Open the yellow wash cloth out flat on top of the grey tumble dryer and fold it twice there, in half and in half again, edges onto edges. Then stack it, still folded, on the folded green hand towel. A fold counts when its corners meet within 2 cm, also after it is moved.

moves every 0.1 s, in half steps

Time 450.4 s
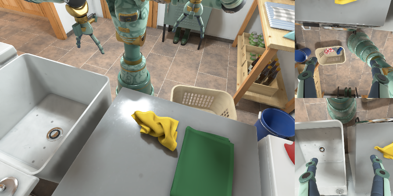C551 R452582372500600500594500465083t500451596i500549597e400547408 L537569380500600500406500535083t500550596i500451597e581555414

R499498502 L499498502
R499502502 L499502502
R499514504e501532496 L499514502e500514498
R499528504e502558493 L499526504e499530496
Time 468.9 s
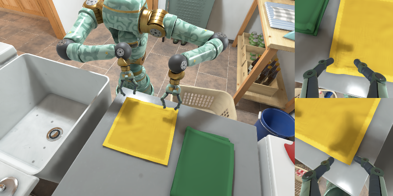C551 R483627359511587451402500478032t500478597i500521597e418599396 L526626341491587451402500517033t500522597i500479597e577593404

R483470434 L486474444
R481480418 L482482430
R479486410498500500500 L481486424e448412441
R477492411494500500500 L481492424496502501500
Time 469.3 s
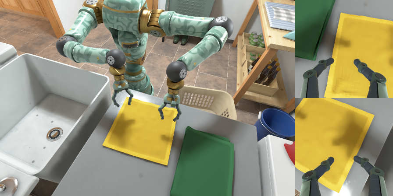C551 R480623340511586451402500478032t500478597i500521597e421595395 L522623325491587451402500517033t500522597i500479597e569572393

R478500415487498497500 L479502425490506502500
R477510419478496495500 L479510427486510503500
R475520424469498493500 L482516428483514504500
R474522430467498492500e505520503 L485520432479516505500
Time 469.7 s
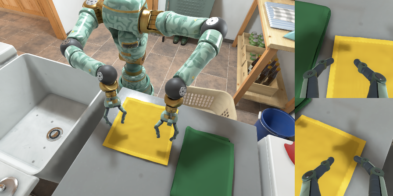C551 R475626321516575436403500476032t500478597i500521597e424597394 L518626307484580442403500526033t500522597i500479597e559568382

R475522434467496494500e511518501 L483522434479514505500
R480518445472496495500 L486518446483512504500
R486514462480498495500 L491512463488508503500
R491506480489500497500 L496504483492504502500
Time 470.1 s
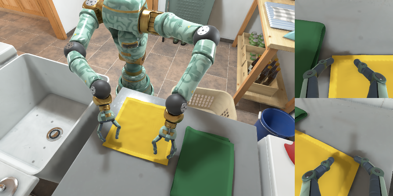C551 R471630309520562424403500474032t500478597i500521597e426601395 L515630296477573435406500533033t500522597i500479597e552572376

L497500497
hold
hold
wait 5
R500508506t500504499i500495499 L495508503t500497499i500504499
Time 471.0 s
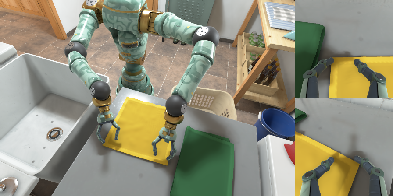C551 R471630309520562424403500474032t500478597i500521597e427601395 L515630296477572435406500534033t500522597i500479597e552572375

R498518509t500509498i500487497 L492518502t500492498i500511497e483506488
R498524509t500503499i500495499 L492522502t500497500i500504500e478502487
R498524507t500499501i500502501 L495522503t500493499i500510498e481502488
R498516507 L497516503t500502501i500496502
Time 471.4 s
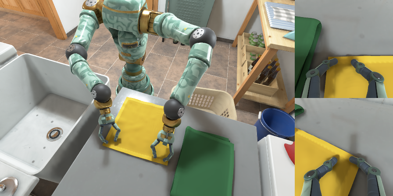C551 R471635310520562424403500474021t500483596i500515596e426604395 L514635295477572435406500534019t500516596i500486596e548572373

R500508506 L497510505
hold
Ri500501500
Rt500499500 L499500504t500503500i500497500
Lt500503501i500496500
Rt500505500i500495500 Lt500497501i500504501
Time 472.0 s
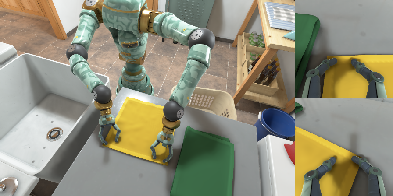C551 R471637310520562424403500474025t500482596i500518597e427605396 L514637295477572435406500534022t500517596i500484596e548573373

R500500502 L497498505i500504501
R502500501t500505500i500495500 L495498505t500495500
R503500503t500506500i500495500 L493500506t500494500i500506500
R502500501t500505500i500495500 L493500506t500494500i500506500
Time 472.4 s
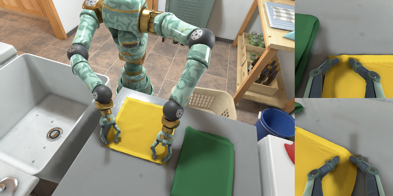C551 R471637310520562424403500474015t500487597i500513597e427605396 L514637295477572435406500534014t500513597i500487597e548573373

R502500501t500506500i500495500 L493500506t500494500i500506500
R502498501t500506500i500495500 L495500505t500494499i500507499
R502500501t500506500i500494500 L495500505t500494499i500507499
R502500501t500506500i500494500 L495500505t500494499i500506499
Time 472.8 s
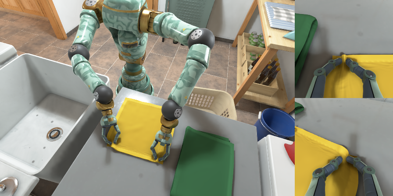C551 R472637310520562424403500474004t500493597i500508597e429605395 L513637296477572435406500534004t500507597i500493597e547573373

R502500501t500507499i500494499 L493500506i500507499
R502500501t500507499i500493499 Lt500494499i500503499
Rt500505498i500494498 Lt500493499
Rt500510495i500485494 L497500503t500496499i500505498
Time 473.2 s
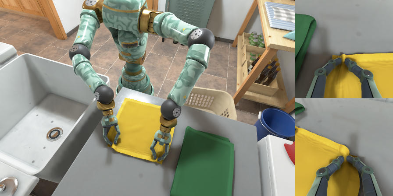C551 R473636310520562424403500474003t500495598i500509599e430605395 L512636296477572435406500534003t500505598i500492598e547573373

Rt500515491i500478488 Lt500492496i500514494
Rt500518489i500475485 Lt500487492i500522488
Ri500475485 Lt500484490i500526485
hold
R499498504 L499498504
R500488508498500500500 L501488510498502499500
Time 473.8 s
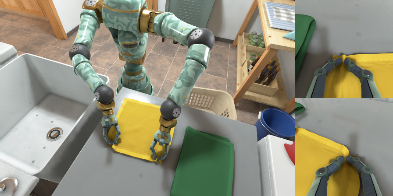C551 R473636310520562424403500474002t500496598i500508598e430605395 L512636296477572435406500534001t500505597i500492598e547573373

R503474514497498503500 L504474516496504499500
R509454527491498506500 L507454529489508499500
R512440538487500507500e469482500 L511442543484512496500
R514438548484500510500e468480502 L517440551482514494500
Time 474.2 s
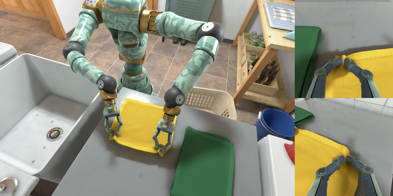C551 R475626315518557420404493474002t500496598i500508598e424602395 L514626302474567430409506540001t500505597i500493598e556570379

R518444553483500513500e476486502 L521444559478516493500
R521456559481500513500e484494502 L522456564476518494500
R524470562479500516500e490498502 L523470568473520492500
R525486566477500516500e495508503 L524486572471520493500
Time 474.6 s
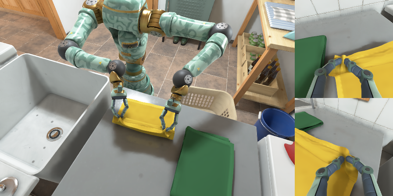C551 R480618328512545412405478476002t500496598i500508598e420600396 L519618316466554423416520550001t500505597i500493598e572578395

R523500568475500517500e501528506 L523500575471520493500
R523514566475500517500t500517490e509546510 L523514573473522492500
R522524564477498516500e514554515 L524524570473522492500
R521532559479498516500e517556516 L523532566473518492500
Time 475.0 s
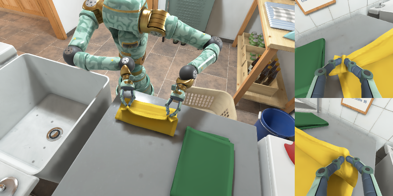C551 R485621342508530405409463481002t500496598i500508598e420609398 L524621332456539419426535557001t500505597i500493598e579604416

R520534553483500513500e518544514 L521534559476516494500
R515532544486500510500e515528509 L516532546482514494500
R510528532487500507500 L513526536486510495500
R508520523491500506500 L509520527491508498500
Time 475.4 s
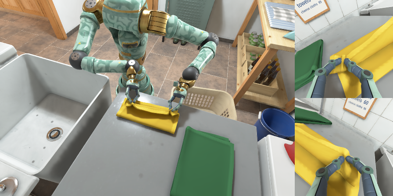C551 R489628351506520402412454485002t500496598i500508598e423617401 L528628341450530419433546558001t500505597i500493598e580608430

R506512515495500503500 L504512517494506500500
R502506508 L502504508
L499500504
hold
hold
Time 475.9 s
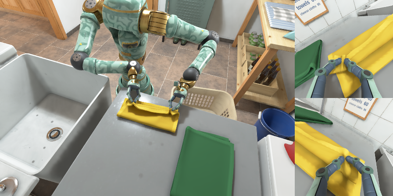C551 R489629352506519402413453486001t500496598i500508598e424618401 L528629342449529419434547559001t500505597i500493598e580606432

hold
hold
hold
R498498500
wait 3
R495500503 L497498503
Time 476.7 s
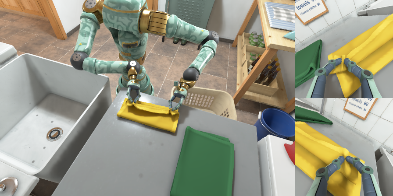C551 R489629351506519402413453486001t500496598i500508598e424618401 L528629342449529419434547559001t500505597i500493598e580606432

R492500502 L495498505
R492498502 L493498506
R492498502 L493498506
hold
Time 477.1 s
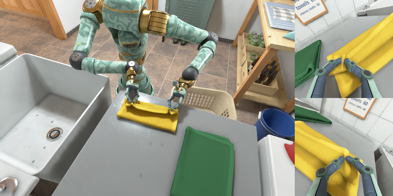C551 R488630351506519402413453486001t500496598i500508598e423618402 L527629343449529419434547559001t500505597i500493598e580608432

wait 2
Rt500514492i500478488 Lt500487493i500521488
Rt500501497i500492495 L499498502t500499497i500508495
Rt500487499i500508499 Lt500513499i500491499
Rt500482499i500515499 Lt500517499i500485499
Rt500483500i500517500 Lt500517500i500482500
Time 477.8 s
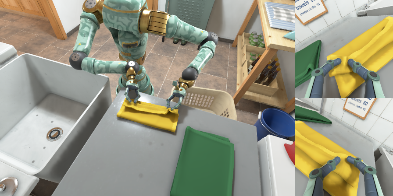C551 R488630351506519402413453486017t500485597i500513597e423618402 L527629343449529419434547559017t500515596i500488597e580608432

Rt500491500i500510500 Lt500508500i500489500
Rt500498500 Li500496500
hold
Le496510501
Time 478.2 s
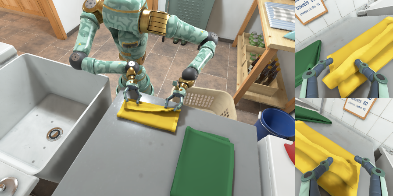C551 R488630351506519402413453486035t500477597i500522597e423618402 L527629343449529419434547559035t500523596i500478597e580608432

Le491524506
R499498502 Le484540510
Le478550512
Le470558512
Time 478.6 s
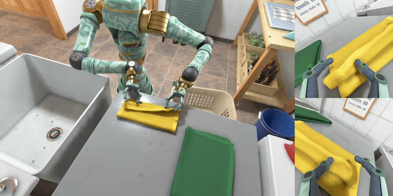C551 R488630351506519402413453486035t500477597i500523597e423618402 L527629343449529419434547559035t500523596i500478597e576616435

Le460568512
Le451574508
R499496504 L499496502e447568503
R500486506 L500488506e467538500
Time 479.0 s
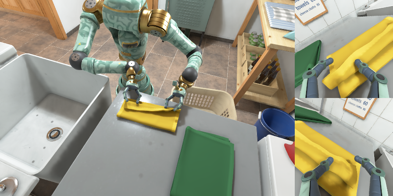C551 R488629351506519402413453486035t500477597i500523597e423618402 L527629343449529419434547559035t500523596i500478597e566631437

R501476510 L501478510
R496462517504500499500e494484493 L500464515504496499500
R484452525511502495500e484478494 L494456516511494501500
R462448530524502488500e467480500 L480460511522490505500
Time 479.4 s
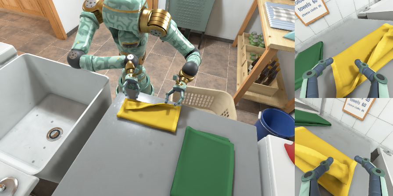C551 R486622355506523403412456484035t500477597i500523597e421615400 L526623345450532419432544559035t500523596i500478597e566632436

R440448534535504483500e451484508 L468468506533484506500
R424448534544504479500e442484515 L461474502541480508500
R418450535550504477500e439484520 L456478499546478509500
R417452538550504477500e442482523 L456478497548476509500
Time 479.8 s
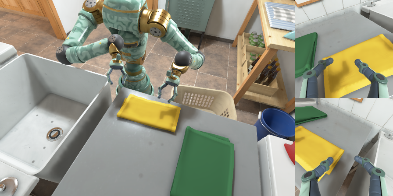C551 R471611362509551415406476476035t500477597i500523597e408611403 L518617345459553426422522559035t500523596i500478597e568627421

R419454537546504478500e446482524 L454482499547476507500
R430458532537504482500e456484521 L449490503540478504500
R441462529528502487500e459476519 L444498506534478504500
R453466526518500491500e457466519 L438510509527478499500
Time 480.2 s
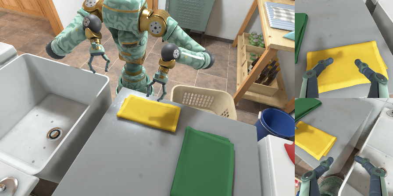C551 R455602369515572432403496474035t500477597i500523597e398606408 L507616345468572439412502548035t500523596i500478597e570612400

R462470522e460464520 L429518514522480497500
R468474519501500498500e461464524 L420522516521480495500
R468474519e465468525 L414524518521480493500
R469476518 L420520516516482492500e402522440
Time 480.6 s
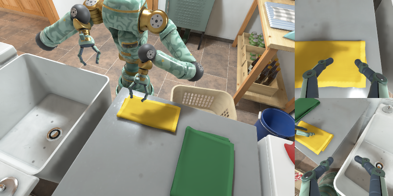C551 R447596373517574435403500474035t500477597i500523597e389599413 L491621348481583448406499533035t500523596i500478597e551618383

R479482516 L442514515511488493500e434502461
R490488511 L468508510507492496500
R497494505
L499500502
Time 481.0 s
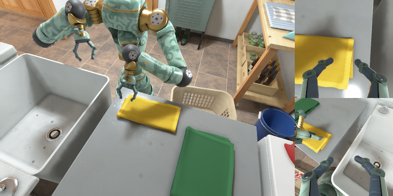C551 R444594375517574435403500474035t500477597i500523597e387597415 L482623350487587452404500527035t500523596i500478597e541619377

L500500502
hold
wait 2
L502500501
hold
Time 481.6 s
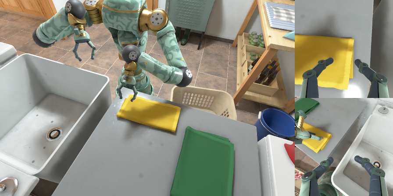C551 R444594375517574435403500474035t500477597i500523597e387597415 L482624350487587452404500527035t500523596i500478597e541619377

hold
hold
R514506499504504501500t500502500i500498500 L510496499t500495500i500505500
R532514494509508502500t500507498i500491498e520486474 L524492498e530480503
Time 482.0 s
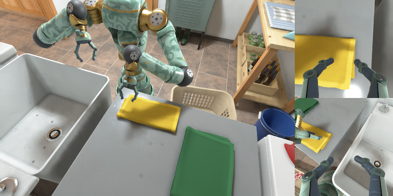C551 R446595374516576437403500476033t500478597i500522597e388597414 L484623349487587452404500527030t500521596i500480597e542619378

R552526487513510503500t500505500i500495500e535478460 L542490496502502500500t500495500e552466510
R570536482517514502500t500505499i500493499e559490448 L558488494504502499500t500496499i500507498e561466520
R579542480521516503500t500499501i500501501e578502441 L566486494504500499500t500499500i500501500
R583546477521518503500t500499500i500501500e586506447 L569486495504500499500
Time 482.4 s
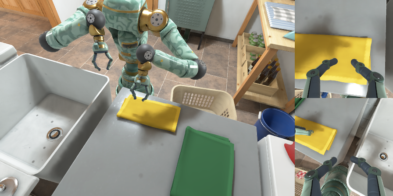C551 R462604370507584447401500487023t500483596i500516596e400594403 L497621348487588454404500528022t500517596i500484596e555611382

R577546478519516501500 L569490495504502499500
R570546482515512502500i500501500 L569496497
R556548486509508502500 L568508501502500500500
R545548491504504501500 L567516506
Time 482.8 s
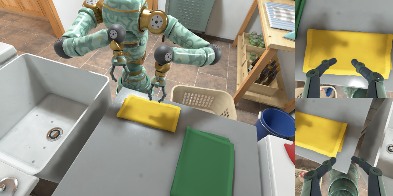C551 R476615365501589455400499495025t500482596i500517596e417597396 L513622347487589456404500528024t500518596i500483597e570600394

R539548492 L566522508
R537548491 L565524510e525336560
R533546492 L562522509
R529540493 L560518508
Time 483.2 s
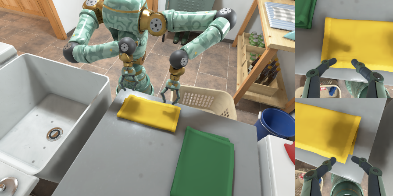C551 R485626363501589455400499496025t500482596i500517596e424603395 L527627349487589457404500528024t500518596i500483597e577570407

R524530496 L547514507
R516520498 L530510505
R506508500 L513504503
hold
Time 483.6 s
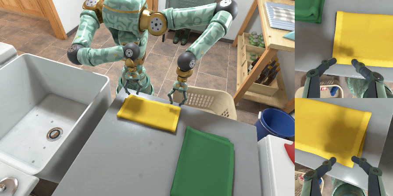C551 R488630362502589455400499495025t500482596i500517596e427605395 L533629349487589456404500528024t500518596i500483597e576564411

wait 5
R497498503 L497498505
hold
hold
hold
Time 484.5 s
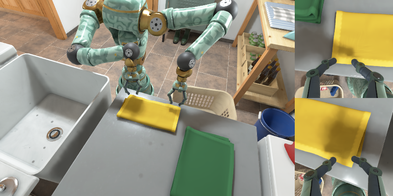C551 R487629362502589455400499496025t500482596i500517596e427605396 L532629349487589456404500528024t500518596i500483597e576564411

R500508502 L499508502
R500520502 L499520502
R500526502 L499528502
R499528502 L499528502
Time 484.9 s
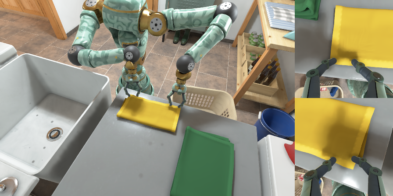C551 R488633362502589455400499495025t500482596i500517596e427607396 L532633349487589456404500528024t500518596i500483597e577567410

R499522502 L499520502
R499510502 L500510502
R499504502 L501506504
Ri500499500
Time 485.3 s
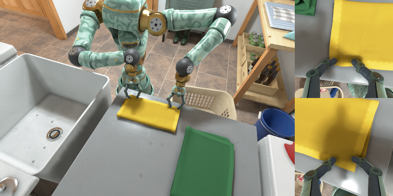C551 R488636362502589455400499496025t500482596i500517596e427609397 L532636349487589456404500528023t500518596i500484596e577569409

Rt500505499i500493499 Li500498501
Rt500510497i500486496
Rt500513495i500482493 L499502502t500496500i500503501
R500502502t500512496i500484494 L497502503i500504501
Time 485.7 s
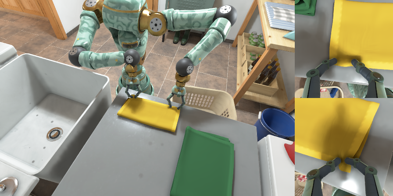C551 R488637362502589455400499495003t500491593i500505592e427609397 L532636349487589456404500528022t500517596i500484596e577569409

R502500501t500509497i500489496 Lt500495500
R502498501t500508498 L495504505t500495500i500505500
R502498501t500509497i500489495 L495504505t500495500i500505500
R504498501 L495504503t500495500i500505500
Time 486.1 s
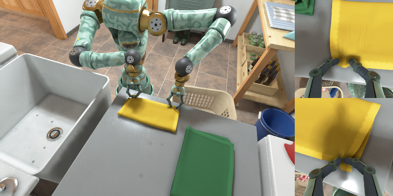C551 R489637362502589455400499495002t500492594i500505593e428609397 L532636349487589456404500528014t500513597i500488596e577569408

Rt500509496i500488494 L495504503t500495500
R502500500t500510496i500487494 L495504503t500495500i500504501
R502500500 L495504503t500494500
R504500501 L495504503t500494500i500503500
